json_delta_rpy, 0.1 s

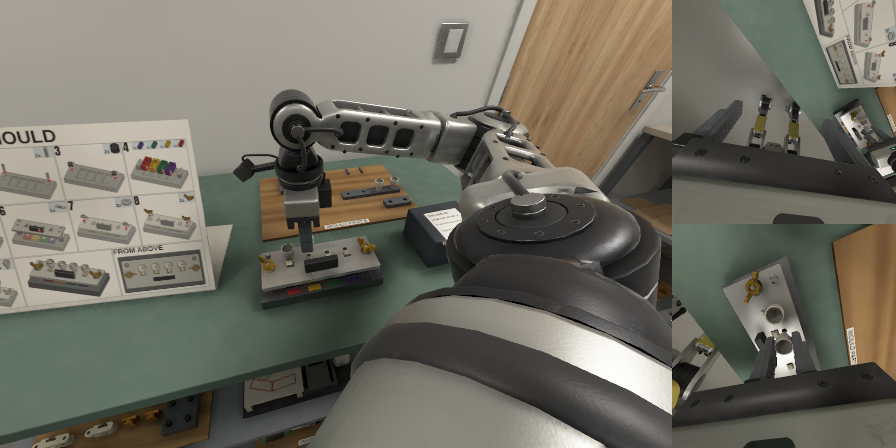R 335 -308 88, 0 0 -100, 68 -73 0, 23. L 434 41 305, 0 0 -100, 0 -100 0, 110. Base. Head -53 40. Camera 91 -68 405, 46 -62 -64, -80 -60 0

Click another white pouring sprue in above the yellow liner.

{"right": {"position": {"x": 0.6, "y": -0.9, "z": -3.0}, "grip": 0.10}}
